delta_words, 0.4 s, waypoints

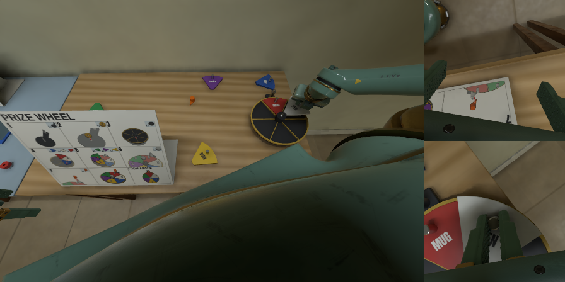R 378 481 407, 23 88 41, 91 -5 -41, 13. L -548 442 16, 0 100 0, -91 0 41, 110. Base. Camera 568, 0 90 43, 100 0 0

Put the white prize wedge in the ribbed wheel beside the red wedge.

R left 1 down 21 near 2 tipnear 1 tipleft 1 close 13 L right 0 B500500500
